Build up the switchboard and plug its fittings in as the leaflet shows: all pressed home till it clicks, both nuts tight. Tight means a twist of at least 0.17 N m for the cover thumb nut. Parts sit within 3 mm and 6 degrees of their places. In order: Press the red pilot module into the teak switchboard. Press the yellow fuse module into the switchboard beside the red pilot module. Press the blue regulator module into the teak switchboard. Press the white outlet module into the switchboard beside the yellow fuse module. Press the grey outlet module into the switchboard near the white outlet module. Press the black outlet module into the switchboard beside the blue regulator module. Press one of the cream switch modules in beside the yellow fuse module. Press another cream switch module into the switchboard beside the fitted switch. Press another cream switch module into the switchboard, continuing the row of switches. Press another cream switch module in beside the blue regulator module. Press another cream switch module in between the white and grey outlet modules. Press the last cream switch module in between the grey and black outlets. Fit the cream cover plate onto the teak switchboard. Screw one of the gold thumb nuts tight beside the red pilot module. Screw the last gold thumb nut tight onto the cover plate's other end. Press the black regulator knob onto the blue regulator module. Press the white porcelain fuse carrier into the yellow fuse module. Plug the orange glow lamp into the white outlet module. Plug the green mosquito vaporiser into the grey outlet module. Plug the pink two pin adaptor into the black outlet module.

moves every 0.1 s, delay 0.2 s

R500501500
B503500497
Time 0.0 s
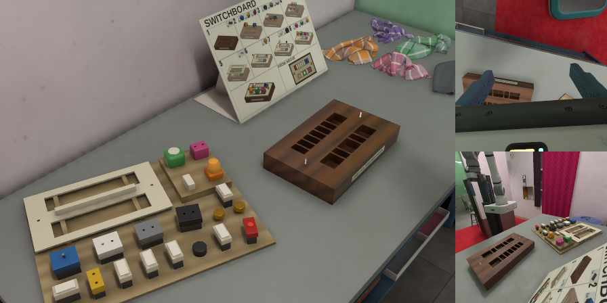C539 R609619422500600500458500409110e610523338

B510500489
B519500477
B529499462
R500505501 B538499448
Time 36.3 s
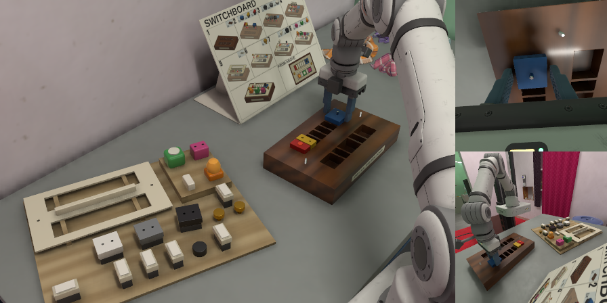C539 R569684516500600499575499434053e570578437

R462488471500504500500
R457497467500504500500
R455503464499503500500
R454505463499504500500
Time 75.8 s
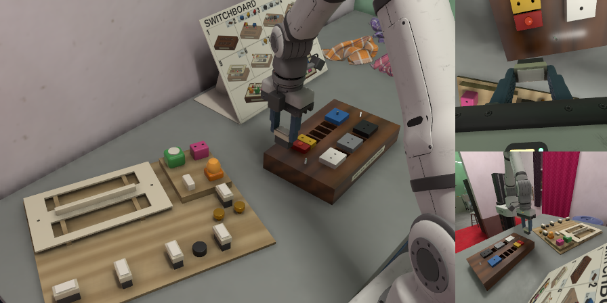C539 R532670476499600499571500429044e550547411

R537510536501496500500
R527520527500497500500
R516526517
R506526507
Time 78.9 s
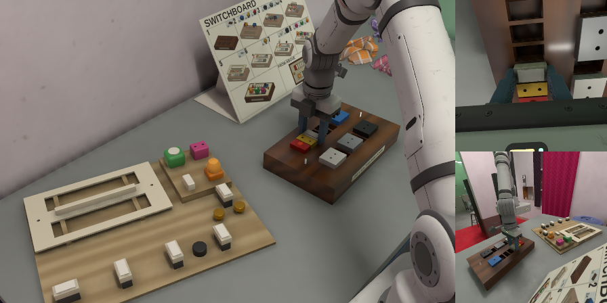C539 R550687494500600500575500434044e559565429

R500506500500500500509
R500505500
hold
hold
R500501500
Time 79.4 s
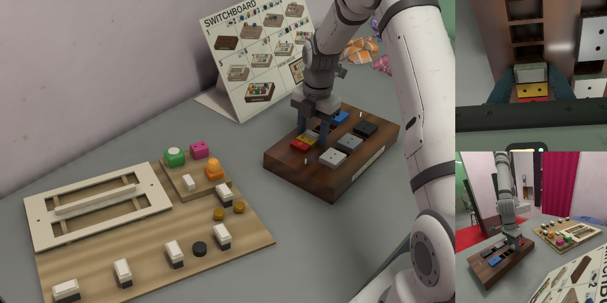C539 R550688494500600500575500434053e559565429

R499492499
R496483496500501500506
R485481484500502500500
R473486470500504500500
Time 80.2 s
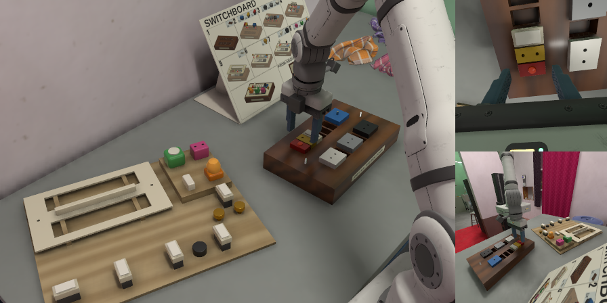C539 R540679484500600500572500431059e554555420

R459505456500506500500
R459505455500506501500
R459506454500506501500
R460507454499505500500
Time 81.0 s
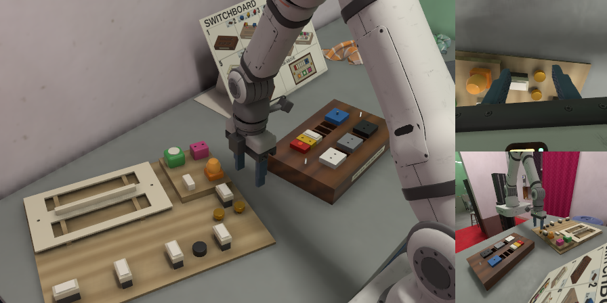C539 R505680446500600500559500419059e532545401

R461507455499506501500
R461508455499506500500
R460508456500505500500
R462508458500505501500
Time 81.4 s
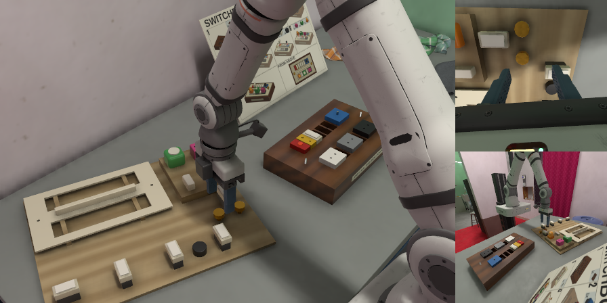C539 R492681430500600500552500415059e525545394

R467510463499505501500
R473513470499504500500
R481515481
R488514489
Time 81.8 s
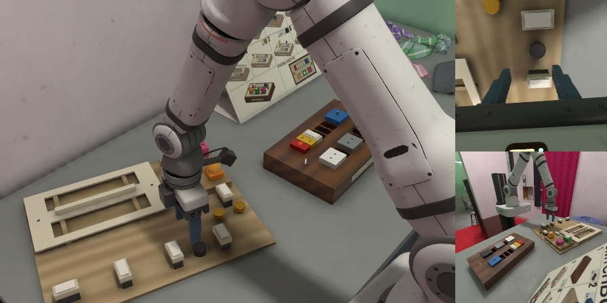C539 R476684411500600500545500411059e514547384

R495510496
R498506499500500501500
hold
hold
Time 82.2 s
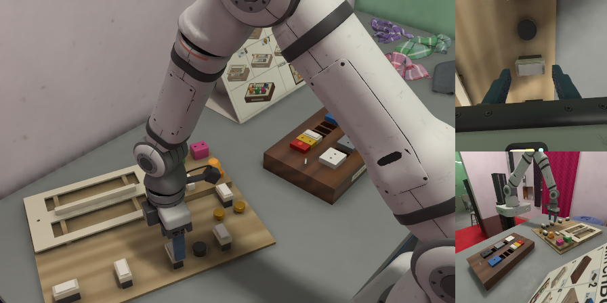C539 R471687407500600500544500410059e510549383

R501510501500501500500
R502516501
R501518501
R500514500
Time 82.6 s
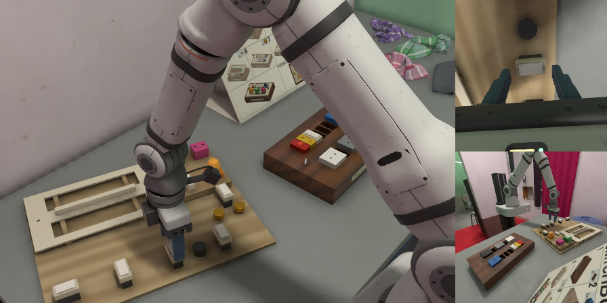C539 R471688407500600500544500410059e509550384

R500509500
hold
hold
R500504499500500500473
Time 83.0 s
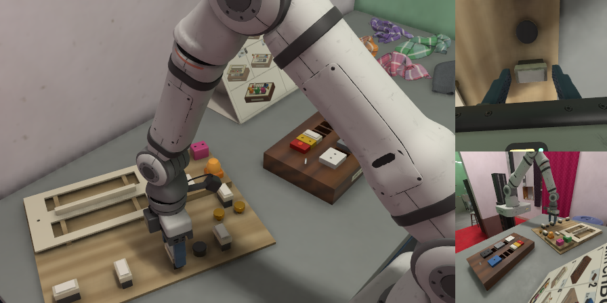C539 R471692407500600500544500410059e508552385

hold
hold
hold
hold
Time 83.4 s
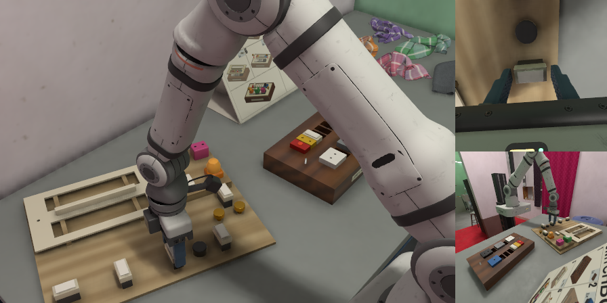C539 R471692407500600500544500410047e508552385

hold
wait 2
R502492502500499500500
R504480505500498500500
R511471512500497500500
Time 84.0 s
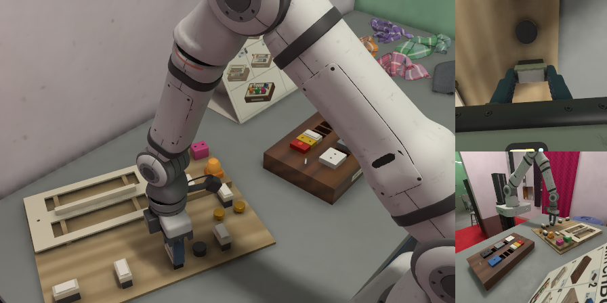C539 R471692407500600500544500410044e508552385

R520471520500496500500
R528478530500496500500
R534485536500495500500
R537493540500495500500
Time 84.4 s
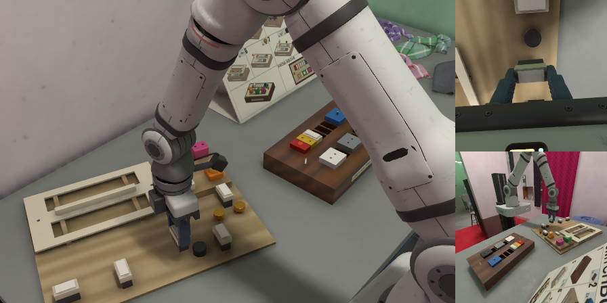C539 R476681412500600500547500412044e516545384

R537497543500495500500
R538500543500495499500
R538500543501495499500
R538500541501495499500
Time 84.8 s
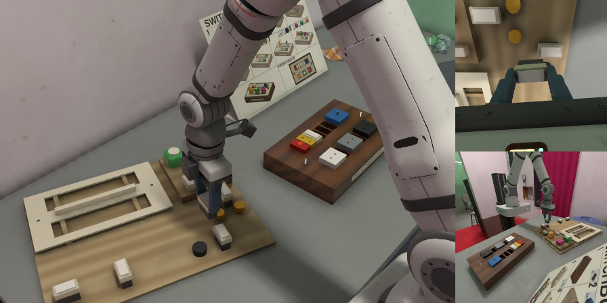C539 R490675427499600500553500415044e527541390

R538500540500495500500
R537500541500495500500
R537500542501495500500
R537499542501495499500
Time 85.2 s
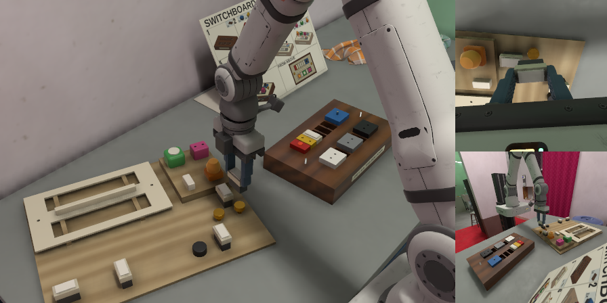C539 R507674446499600499560500420044e538542400

R538499541500495499500
R538499541500495500500
R537499541501495500500
R538499542501495500500
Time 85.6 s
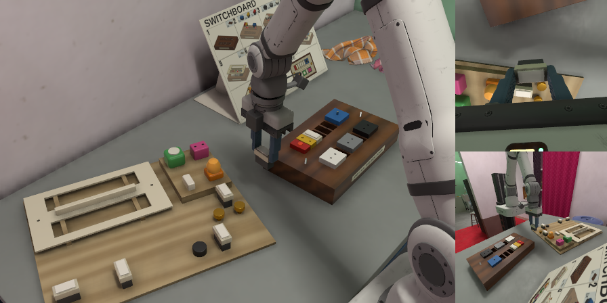C539 R522672463500600499565500424044e547545408

R539500543500495499500
R539501544500495500500
R539502542500495500500
R537505539501496500500
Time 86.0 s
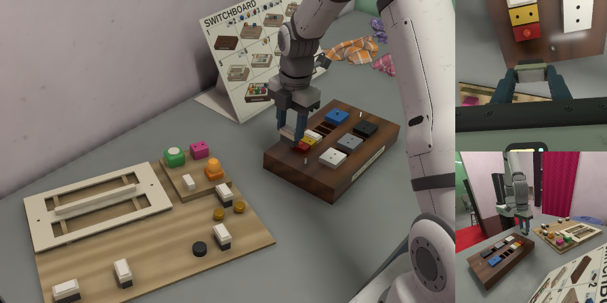C539 R537670481500600499571500429044e555550416

R533510536501496499500
R524520527
R514526517
R506526507
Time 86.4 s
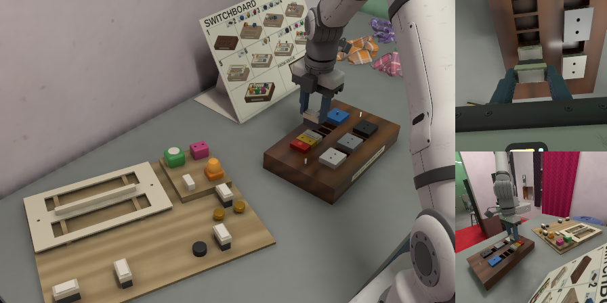C539 R550671495499600500574500433044e560556422

R502520502
R501512500
hold
hold
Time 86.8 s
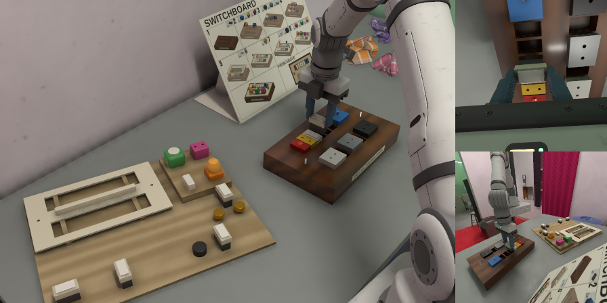C539 R554679499500600500575500434044e562562428

hold
R500507500500499500500
R501510501
R501512501
R501511501
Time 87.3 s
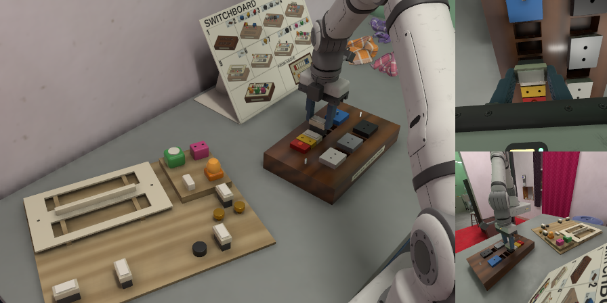C539 R554680499500600500575500434044e562564428

R500509500
hold
hold
hold
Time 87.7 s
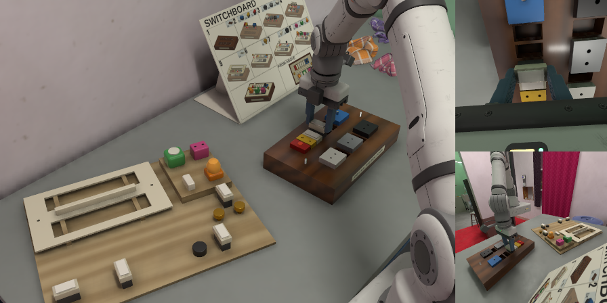C539 R554683499500600500575500434044e562565429

R500509500
R500515500
R501519500
R501519500
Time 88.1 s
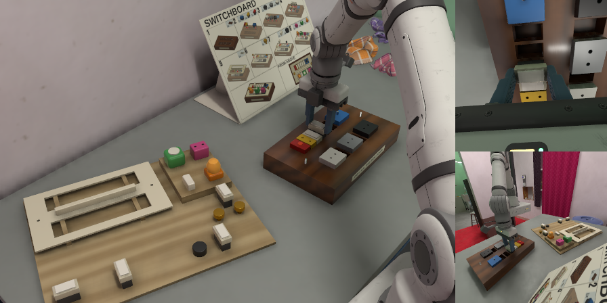C539 R554684499500600500575500434044e562565429

R501517500
R501516500
hold
hold
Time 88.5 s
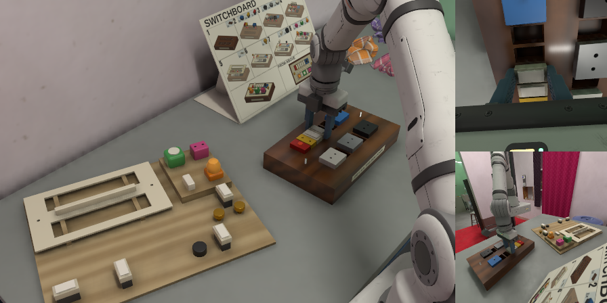C539 R554687499500600500576500434044e562567431

R501510501
R501507501
R501506501
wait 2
R501506501500500500515
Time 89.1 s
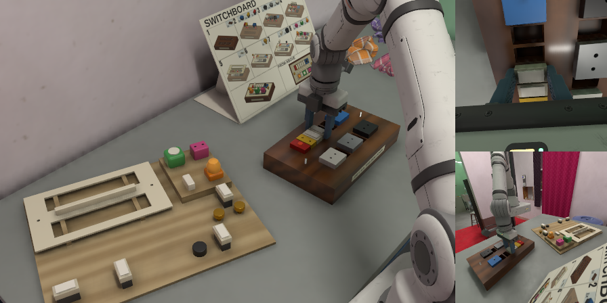C539 R554687499500600500576500434044e562567431

R501505500500500500509
hold
hold
hold
R500502500
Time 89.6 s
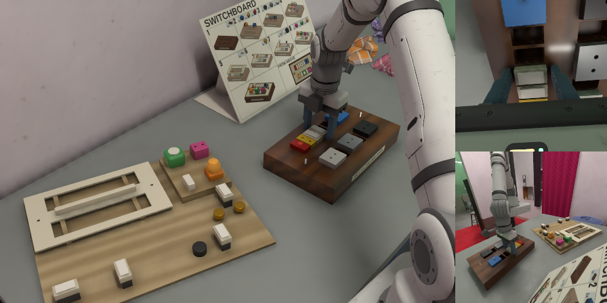C539 R554688500500600500576500434053e562567431

R500493499
R497484496500500500506
R486481486500502500500
R472486475500503500500
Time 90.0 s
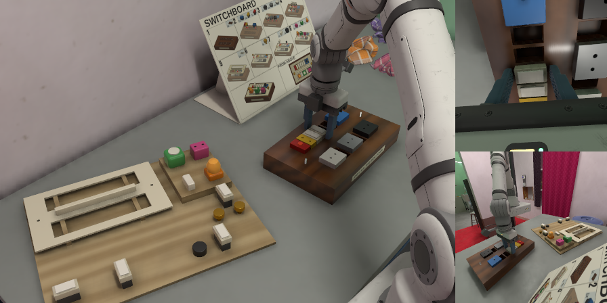C539 R554685499500600500576500434053e562565429

R462494466500504500500
R458500462500504500500
R458504459499505500500
R458505458499505500500
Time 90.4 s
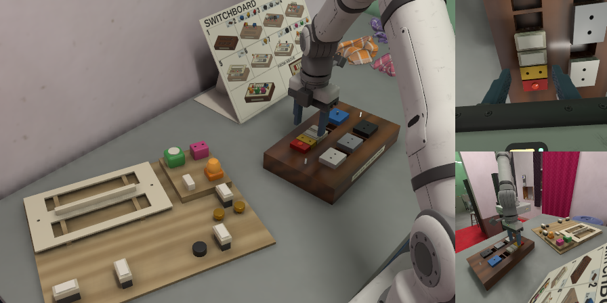C539 R543679489500600500573500431059e555556421

R458505459500505500500
R458505459500504500500
R458505459500504500500
R458506459500505501500
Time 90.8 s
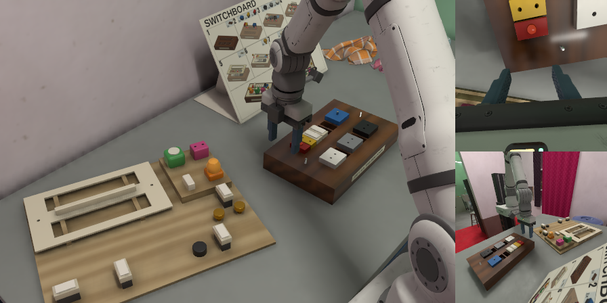C539 R528679474500600500568500427059e547552416

R458506459499505501500
R458506460499504500500
R459505461500504500500
R460506459500505500500
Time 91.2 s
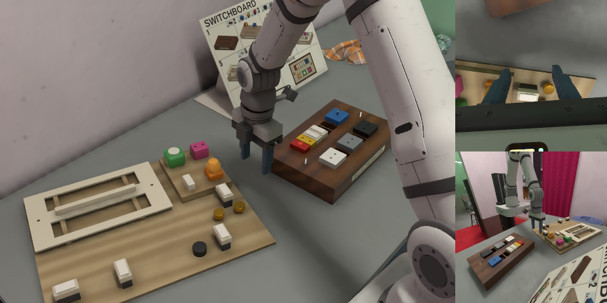C539 R509680455500600500563500422059e535548406

R460505459500505501500
R459505459499504501500
R458506460499504501500
R458506459499505500500
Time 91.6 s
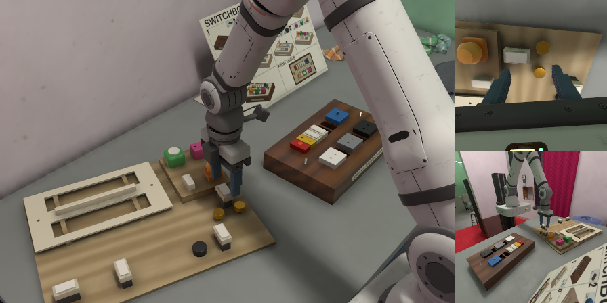C539 R492681439500600501558501418059e525547397

R457506458500505500500
R457505458500504500500
R457505458500504501500
R458505460500505501500
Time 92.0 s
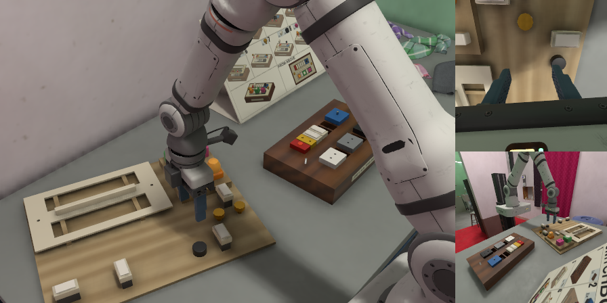C539 R475681422500600500552500415059e515548388

R459506461499505500500
R460507464499504500500
R466510469499503500500
R473512475500503501500
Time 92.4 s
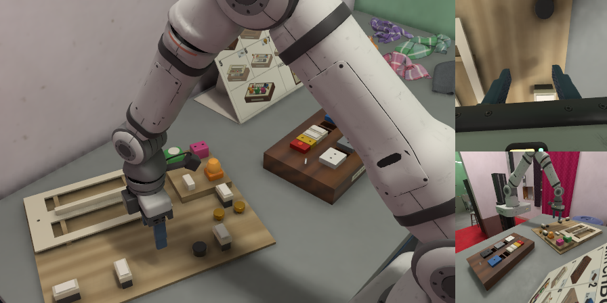C539 R458682406500600500547500411059e506551379

R482513483
R489513490
R495509496
R498506499
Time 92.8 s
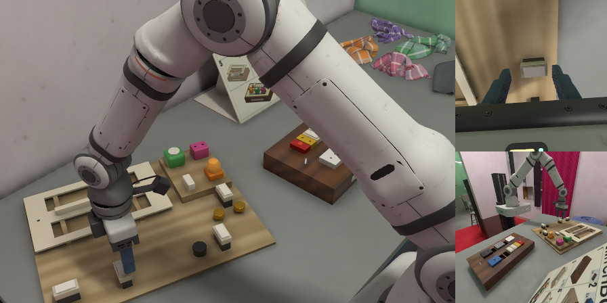C539 R448685397500600500544500410059e500555375

hold
hold
R501511500
R502517500
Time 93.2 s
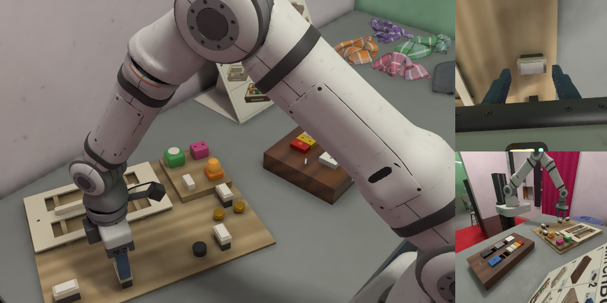C539 R447686396500600500544500410059e500555375

R502520499
R501516499
R501511499
hold
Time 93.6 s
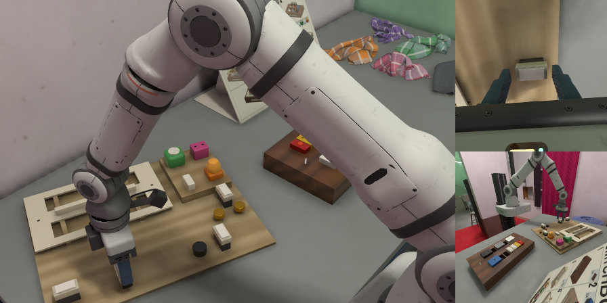C539 R448691396500600500544500410059e498557375

R500504500
R500504500500500500473
hold
hold
hold
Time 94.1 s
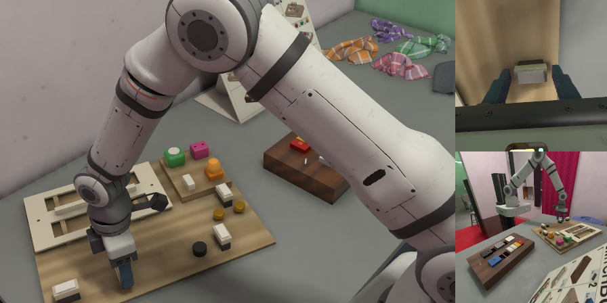C539 R448692396500600500544500410059e497559376

hold
hold
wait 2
R501492502500499500500
R504480505
